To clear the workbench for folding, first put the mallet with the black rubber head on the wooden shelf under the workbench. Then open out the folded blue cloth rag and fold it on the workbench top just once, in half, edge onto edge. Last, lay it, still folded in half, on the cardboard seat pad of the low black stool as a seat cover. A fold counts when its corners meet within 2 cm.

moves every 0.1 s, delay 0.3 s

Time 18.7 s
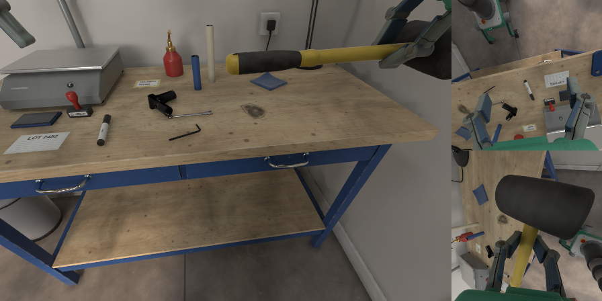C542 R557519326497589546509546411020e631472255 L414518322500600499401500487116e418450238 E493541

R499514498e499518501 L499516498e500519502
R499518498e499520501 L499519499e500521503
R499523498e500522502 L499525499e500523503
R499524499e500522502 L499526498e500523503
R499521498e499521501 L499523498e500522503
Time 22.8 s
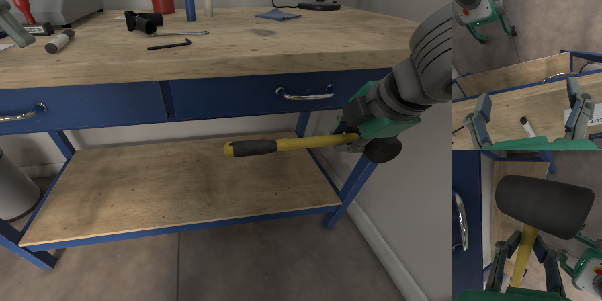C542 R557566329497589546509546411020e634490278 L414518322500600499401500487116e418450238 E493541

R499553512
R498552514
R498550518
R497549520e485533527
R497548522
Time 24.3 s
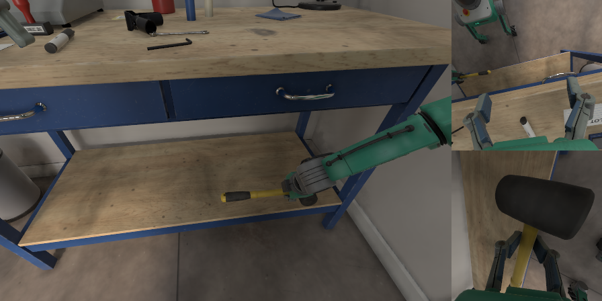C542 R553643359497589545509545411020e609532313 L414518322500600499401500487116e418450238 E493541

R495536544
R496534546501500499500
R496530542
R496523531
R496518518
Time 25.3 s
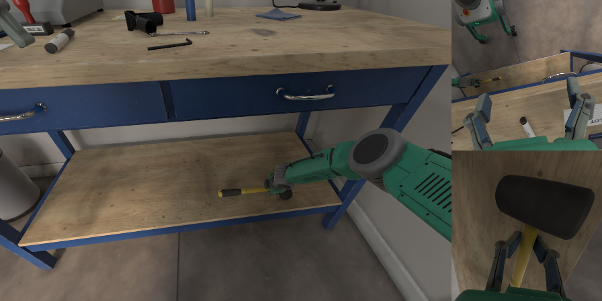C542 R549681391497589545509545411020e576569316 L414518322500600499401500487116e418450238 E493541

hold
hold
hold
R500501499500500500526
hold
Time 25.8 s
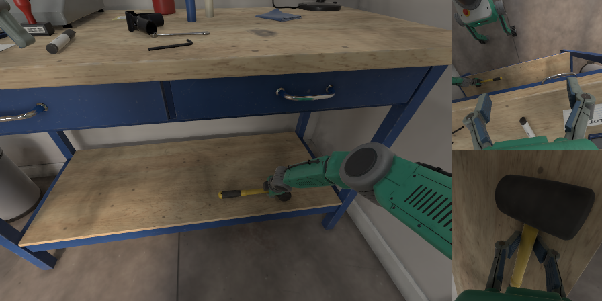C542 R549684392497589545509545411020e575572315 L414518322500600499401500487116e418450238 E493541

hold
hold
hold
hold
R500496497
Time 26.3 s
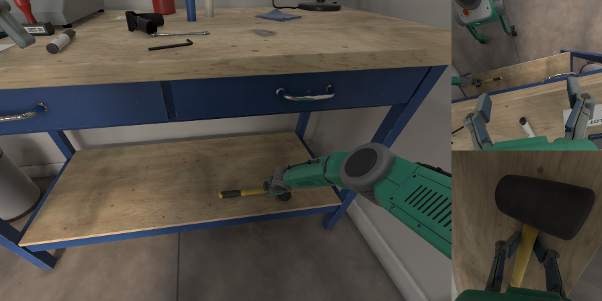C542 R549684392497589545509545411031e574573314 L414518322500600499401500487116e418450238 E493541

R501482491e510476509
R502465484e521454514
R503455479e528447513
R503454475e532452507
R504454471
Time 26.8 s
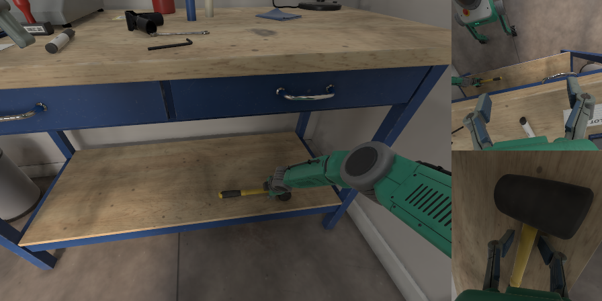C542 R549682391497589545509545411046e576569316 L414518322500600499401500487116e418450238 E493541

R505453467
R504453463
R504453461
R504453461
R505453461
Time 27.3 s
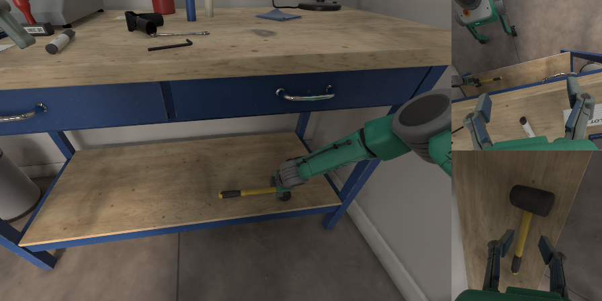C542 R551658376497589546509546412046e596540318 L414518322500600499401500487116e418450238 E493541

R505453463
R504453465e525468484
R503455470499502500500e522471484
R503459474499505501500e515474486
R502468482499511503500
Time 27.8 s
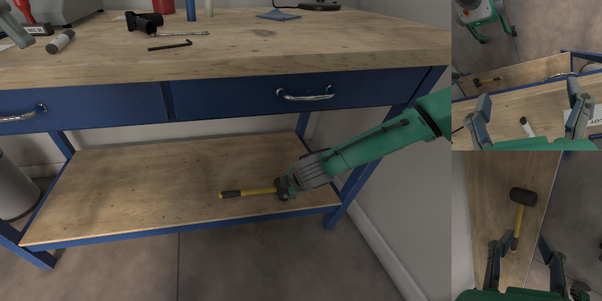C542 R553634357497589546509546412046e611522312 L414518322500600499401500487116e418450238 E493541

R502478487498516504500
R501484491497519504500
R501483492497519505500
R501483491497519505500
R501483492497519505500
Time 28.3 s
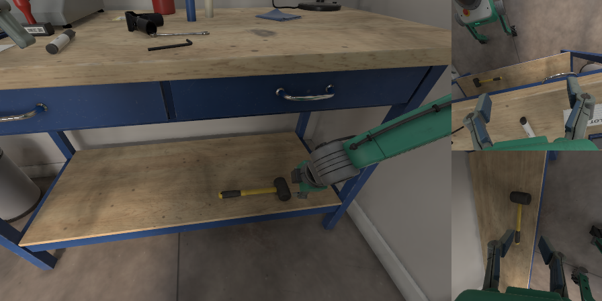C542 R554619347500590544492544411046e616513307 L414518322500600499401500487116e418450238 E493541

R500483493497519505500
R500483493497519505500
R500483492498519505500e503497497
R501482493498519504500e505496496
R501482494497519504500e504495496
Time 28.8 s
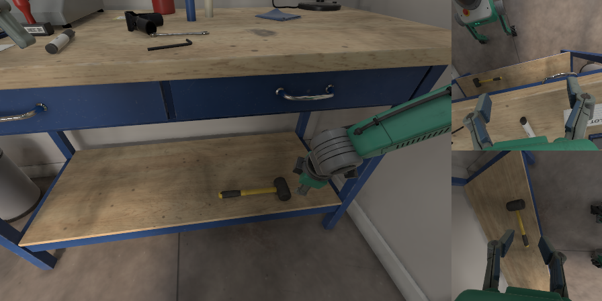C542 R555611343506592538458537417046e618510304 L414518322500600499401500487116e418450238 E493541

R501483494497519505500e502495496
R500483494498519505500e501495497
R500482494498519505500e503495496
R500482494497519505500e503495496
R501483494497519505500e503496496
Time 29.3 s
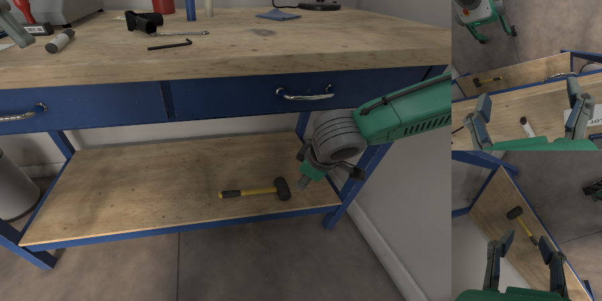C542 R556603339510594531430529435046e620507302 L414518322500600499401500487116e418450238 E493541

R500482495498519505500e503495496
R500482495498519505500e502495496
R500482495497519505500e503494495
R501483494497519505500e503496495
R500483494497519505500e502497496
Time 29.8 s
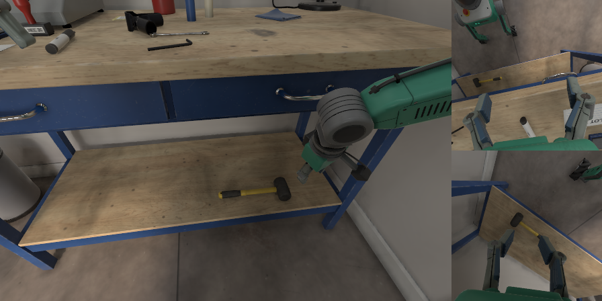C542 R556594337510596524410519461046e622504299 L414518322500600499401500487116e418450238 E493541

R500483495498519505500e503495495
R500482496498519504500e503496496
R500483495497519505500
R500483495497519505500
R500483496498519505500
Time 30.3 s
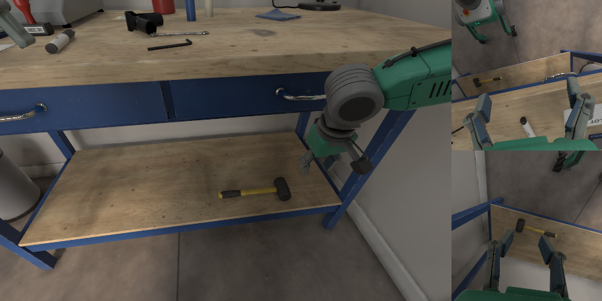C542 R556586334508598517401509494046e625502296 L414518322500600499401500487116e418450238 E493541

R499483496498519505500
R499482495497517505500
R500473494497509503500e506496492
R501462493497501502500
R500451493496491502500
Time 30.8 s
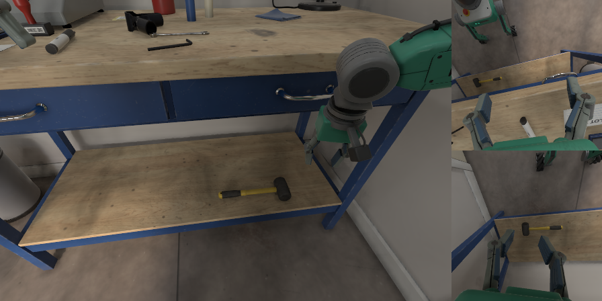C542 R556578332504599510404501527046e627499293 L414518322500600499401500487116e418450238 E493541

R499445493496484501500e503487489
R499444494496481500500e500489492
R500445495496480500500e497489494
R500446496496480500500e495488495
R500449496496481500500e493487497
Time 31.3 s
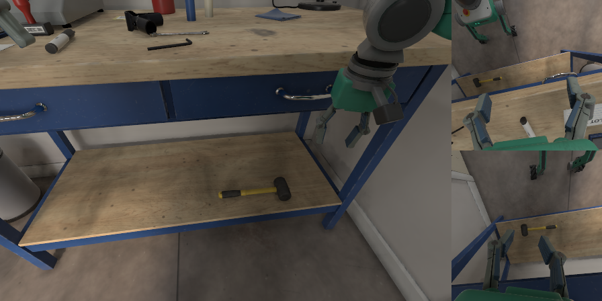C542 R556556329500600504402499518046e630494286 L414518322500600499401500487116e418450238 E493541

R499467497497488500500e494492500
R499487498
R499498499500499499500
hold
L499498499
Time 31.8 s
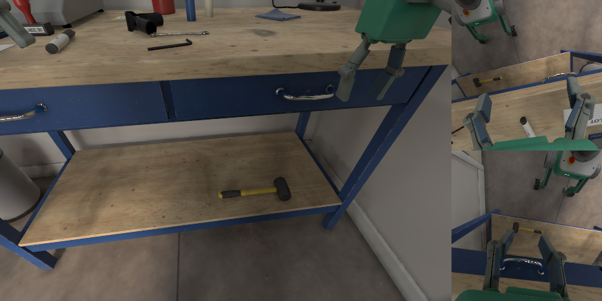C542 R556534327498600498401498490046e628490285 L414518322500600499401500487116e418450238 E493541

R500497500 L499496499
R500493500e499495501 L499493499e500495503
R499488499e499489501 L499488499e500489503
R499483498e499484502 L499483499e499483503
R499479499e499481502 L500480499e499480503
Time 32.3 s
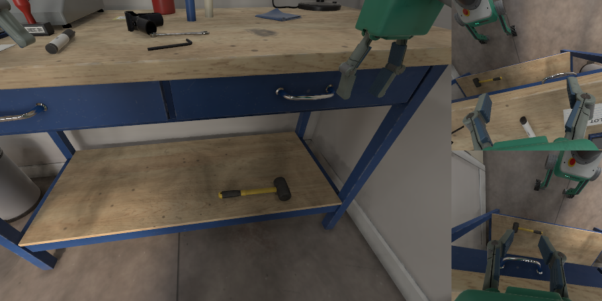C542 R557534327499600498401499490046e628489284 L414517322500600499401500487116e418449238 E493541

R500475499e499478501 L500476499e500478502
R500471499e498475500 L499472498e500478502
R500471499e498476500 L499471498e500479502
R499474499e498478501 L499474499e500479503
R499477499e499479502 L499478499e500479503
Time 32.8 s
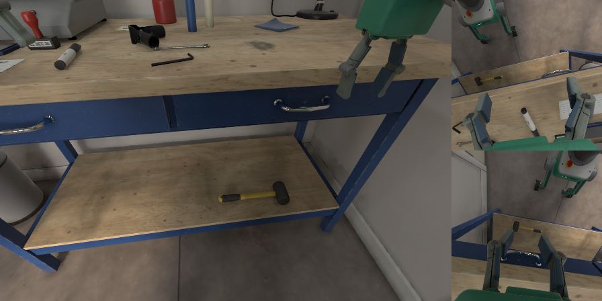C542 R557534327499600498401499490046e628488284 L414517322500600499401500487116e418449238 E493541

R499478499e499478502 L499478499e500479503
R499476499e499478501 L499477499e500479503
R499477498e499478501 L499477499e500479503
R499476499e499478501 L500477499e500479503
R499478499e499479501 L500478499e500479503
